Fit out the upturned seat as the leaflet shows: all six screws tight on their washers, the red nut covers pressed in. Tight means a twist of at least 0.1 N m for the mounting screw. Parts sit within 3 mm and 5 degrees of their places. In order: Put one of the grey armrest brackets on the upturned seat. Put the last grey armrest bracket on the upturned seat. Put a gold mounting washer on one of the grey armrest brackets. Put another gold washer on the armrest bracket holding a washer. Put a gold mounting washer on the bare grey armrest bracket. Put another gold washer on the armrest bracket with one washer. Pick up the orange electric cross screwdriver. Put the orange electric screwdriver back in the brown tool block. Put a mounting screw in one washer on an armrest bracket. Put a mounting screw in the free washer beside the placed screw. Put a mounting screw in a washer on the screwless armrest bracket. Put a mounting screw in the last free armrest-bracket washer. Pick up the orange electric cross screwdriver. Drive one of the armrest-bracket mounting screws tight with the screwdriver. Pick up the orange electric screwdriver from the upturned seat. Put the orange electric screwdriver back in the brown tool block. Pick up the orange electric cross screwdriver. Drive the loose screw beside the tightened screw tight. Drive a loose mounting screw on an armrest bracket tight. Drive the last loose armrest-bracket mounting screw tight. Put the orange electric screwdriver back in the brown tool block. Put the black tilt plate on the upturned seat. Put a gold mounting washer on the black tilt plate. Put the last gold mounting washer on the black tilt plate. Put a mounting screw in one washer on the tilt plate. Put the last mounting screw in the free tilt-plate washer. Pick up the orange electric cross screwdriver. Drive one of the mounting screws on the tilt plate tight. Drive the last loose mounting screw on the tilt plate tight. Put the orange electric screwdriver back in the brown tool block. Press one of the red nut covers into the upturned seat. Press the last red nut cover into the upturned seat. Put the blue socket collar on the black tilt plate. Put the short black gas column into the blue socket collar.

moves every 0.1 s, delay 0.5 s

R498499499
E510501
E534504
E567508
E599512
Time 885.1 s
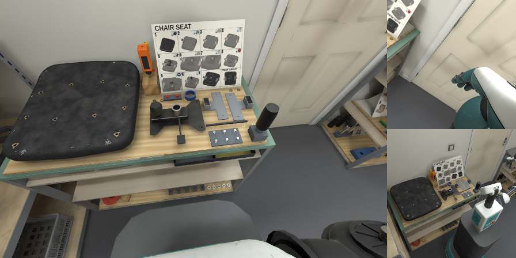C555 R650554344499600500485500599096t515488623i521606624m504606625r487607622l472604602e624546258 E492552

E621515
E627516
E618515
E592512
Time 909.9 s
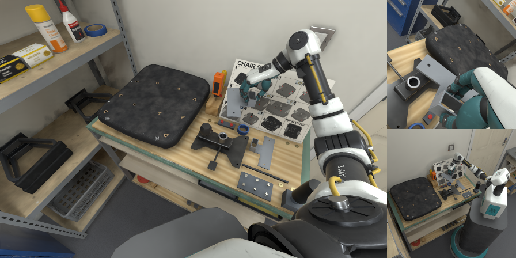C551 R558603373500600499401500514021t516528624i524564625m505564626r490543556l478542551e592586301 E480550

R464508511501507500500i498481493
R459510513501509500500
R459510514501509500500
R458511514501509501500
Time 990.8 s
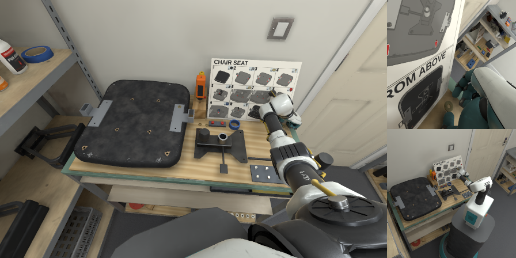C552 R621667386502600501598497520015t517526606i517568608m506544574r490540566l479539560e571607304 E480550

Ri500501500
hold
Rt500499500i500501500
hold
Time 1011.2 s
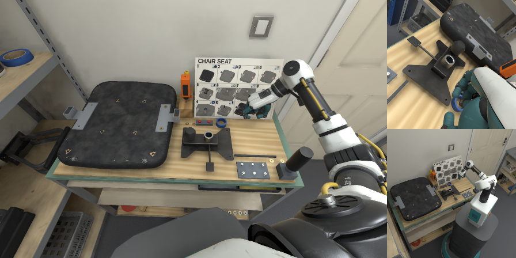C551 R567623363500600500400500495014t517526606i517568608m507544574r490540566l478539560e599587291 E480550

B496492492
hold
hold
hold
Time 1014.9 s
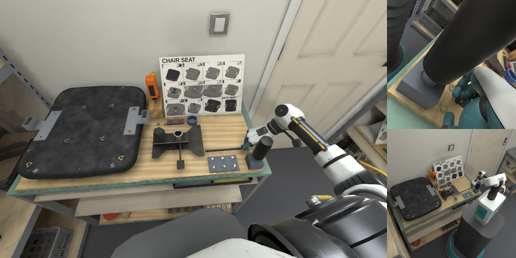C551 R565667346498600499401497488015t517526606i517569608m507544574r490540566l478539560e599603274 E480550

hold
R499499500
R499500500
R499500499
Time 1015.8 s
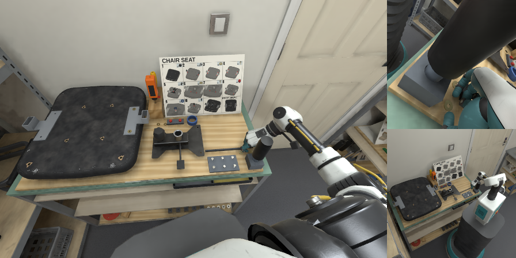C551 R565670346498600499401498488015t517526606i517569608m507544574r490540566l478539560e598605275 E480550

hold
hold
hold
R500499500
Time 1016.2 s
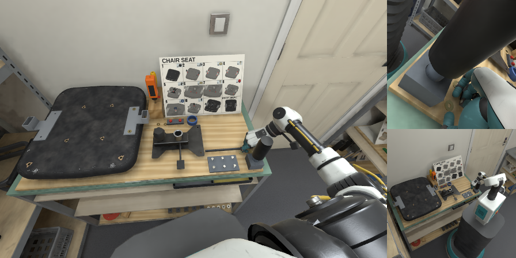C551 R565670346498600499401498488015t517526606i517569608m507544574r490540566l478539560e597606274 E480550

R500500500
R499500499
R499500499
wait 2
Rt501499501
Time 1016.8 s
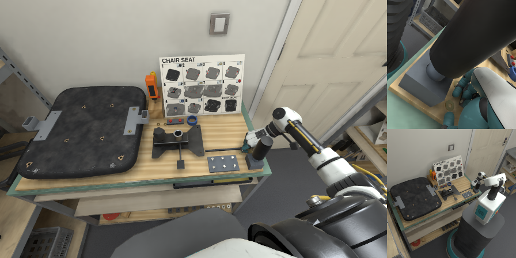C551 R565671346498600499401498488015t517526606i517569608m507544574r490540566l478539560e597606274 E480550

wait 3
Rt501504501i501495501
Rt501505500
Ri500495500
R499500499i500495500
Ri500495500
Rt500497500i501495500
Rt499496500i500495500
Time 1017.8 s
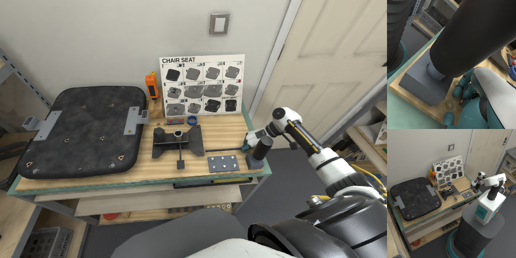C551 R565671346498600499401498488014t517526606i517568608m507544574r490540566l478539560e597606275 E480550

Ri500495500
Ri501496501
Ri501496501
Ri500496500
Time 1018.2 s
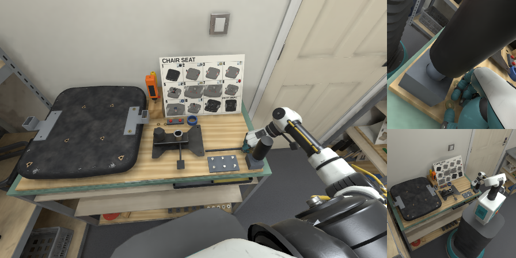C551 R565671346498600499401498488006t518531606i518561608m507544574r490540566l478539560e597606275 E480550

Rt501501500i500499499
R500498500t500504499i500498498m500500498r500501498l500501498
R500496500m500500497r500500497l501500497
R499492500t500504499i501496498l501501497
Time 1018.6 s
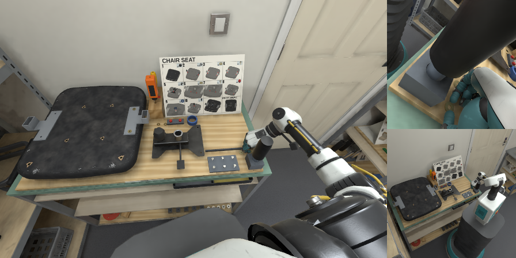C551 R565671346498600499401498488007t517528606i519556607m507544574r490540566l478539560e597606275 E480550

R499490499t500502499m500500497r500500497l501501497
R499488498t500501499i500497499m500500497r500500497l500500498
R500488498m500500497l500500498
R500488499i500496498r500501498
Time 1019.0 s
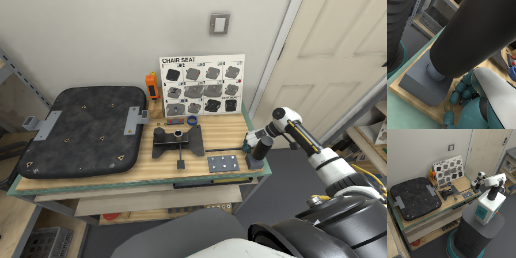C551 R565671346498600499401498488007t517527606i519555608m507544573r490540566l478539559e597606275 E480550

R499489500i501496498
hold
R499496499
hold
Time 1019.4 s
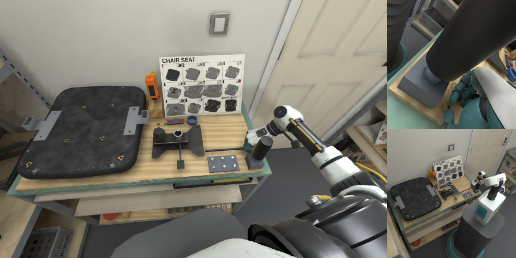C551 R565668346498600499401498488006t517529607i519556608m507544569r490540562l479540556e599604274 E480550

hold
hold
R499492502
R500485505
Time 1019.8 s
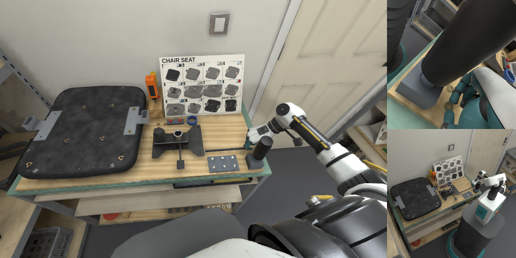C551 R565664346498600499401498488006t517529607i519556609m507544568r491541560l479540554e601601274 E480550

R500476508
R498471509
R496467512500501500500
R494467514
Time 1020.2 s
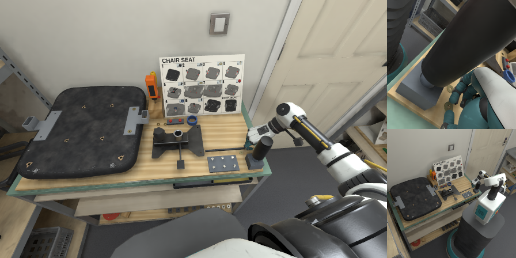C551 R565664346498600499401498488006t517529607i519556609m507544568r491541560l479540554e601600274 E480550

R493468516500502499500
R492469517500502499500
R492469518500503499500
R492470518
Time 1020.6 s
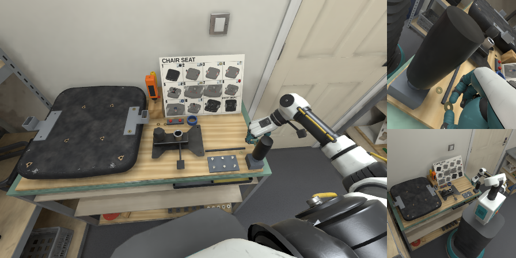C551 R565654349498600500401498488006t517529607i519556609m507544568r491541560l479540554e603597277 E480550

R492473516500502499500
R493476513500502499500
R495481510
R497485507500501500500
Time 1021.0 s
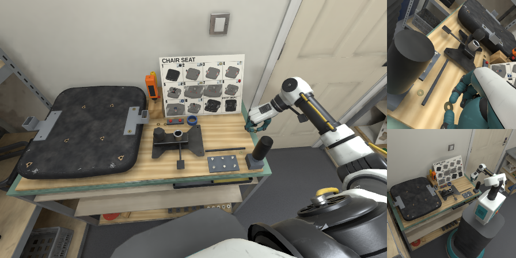C551 R563642356499600500400499490006t517529607i519556609m507544568r491541560l479540554e601595282 E480550

R498492503
hold
hold
hold
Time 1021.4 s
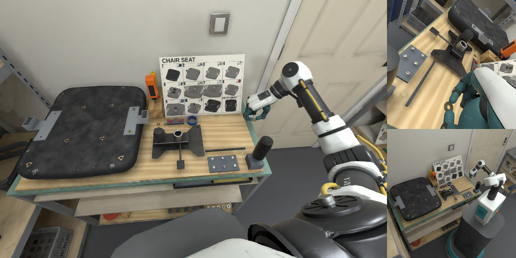C551 R560631363500600499400499494006t517529607i519556609m507544568r491541560l479540554e595596289 E480550

hold
B501502502
B505508508
B510517517
B515527526
B520536534
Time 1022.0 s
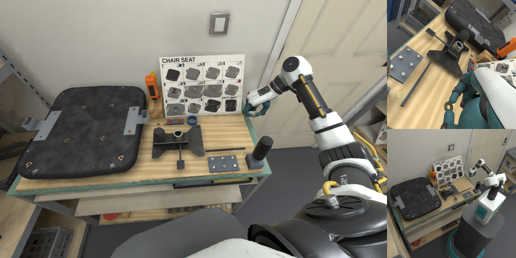C551 R560629364499600499400499494006t517529607i519556609m507544568r491541560l479540554e593596291 E480550

B524543541
B527550547
B529554551
B530557555
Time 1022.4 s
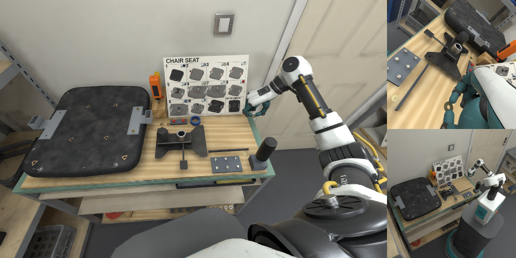C551 R556629365499600499400499493006t517529607i519556609m507544568r491541560l479540554e590596293 E480550

B531558556
B532560558
B531558556
B528554552
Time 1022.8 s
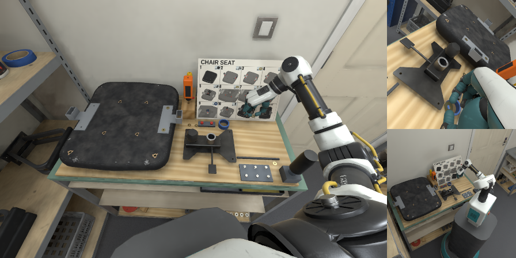C552 R553627372499600499400499493006t517529607i519556609m507544568r491541560l479540554e588594300 E480550

B527551549
B524544543
B520536535
B516529527
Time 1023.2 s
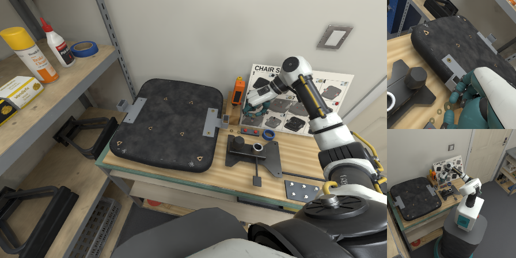C551 R549626372499600499400499492006t517529607i519556609m507544568r491541560l479540554e585593300 E480550

B511520519
B506510510
hold
hold
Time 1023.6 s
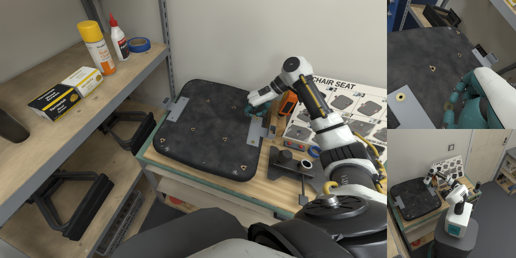C551 R558623371500600499400500492006t517529607i519556609m507544568r491541560l479540554e595590298 E480550

hold
hold
hold
hold
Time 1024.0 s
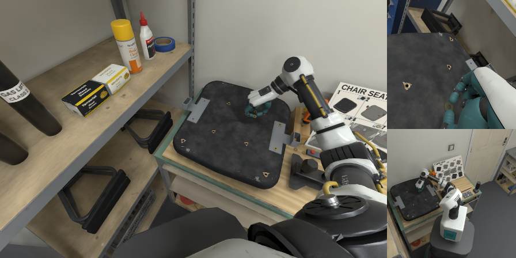C551 R560623369500600499400500493006t517529607i519556609m507544568r491541560l479540554e596590296 E480550

hold
hold
R495498503500503500500
R490498508500507500500
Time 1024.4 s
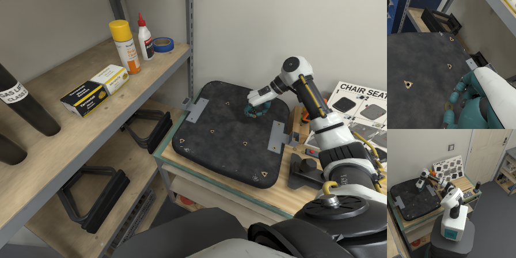C551 R561622367499600499400499495006t517529607i519556609m507544568r491541560l479540554e594590294 E480550

R483499513500511500500
R479499517500514500500
R476499520501517500500
R477499520501517500500
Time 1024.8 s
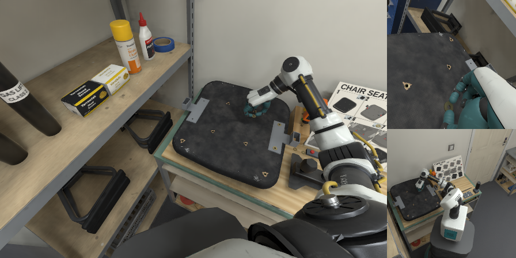C551 R560623369499600499400499493006t517529607i519556609m507544568r491541560l479540554e594591297 E480550

R476499520501517500500
R476500521500518500500
R475500521500518499500t499502499
R475500521500518499500i501496497
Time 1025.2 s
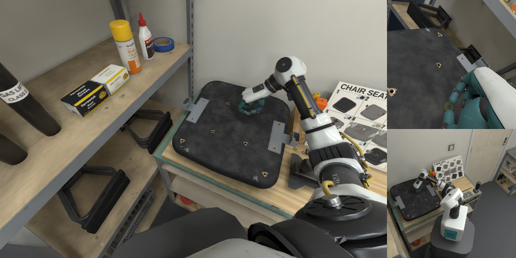C551 R556622372499600499400499509006t517529607i519556609m507544568r491541560l479540554e589593296 E480550

R476499520501518500500t499502498i501495497m500500499r499501499l500501499
R477499521501518500500m500500498r499501498
R477499521501517499500t499503498l500501498
R477499521501517499500m500501498
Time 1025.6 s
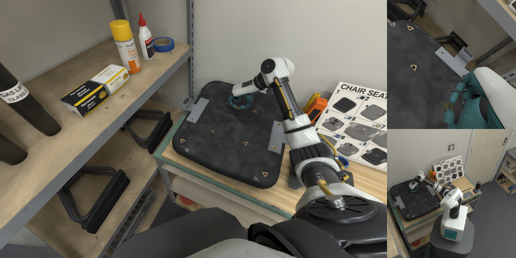C551 R547623381499600499406499533006t517529607i519556609m507544568r491541560l479540554e579599300 E480550

R475500523501517500500r500501499
R473503524501517500500
R471508526500516499500
R471513527500513499500
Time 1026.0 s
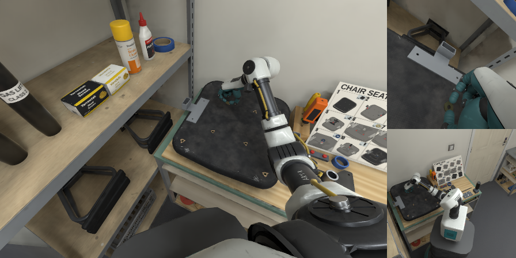C551 R535625392499600499416499555006t517529607i519556608m507544567r490542559l479541554e565604307 E480550

R475517524501508499500
R480518520
R486515514
R490510510
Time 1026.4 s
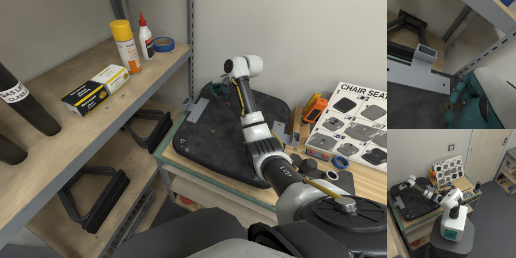C551 R526626402498600500432499573006t517529607i519556609m507545565r490542558l478541552e549604311 E480550

R495505504
R498500501
hold
hold
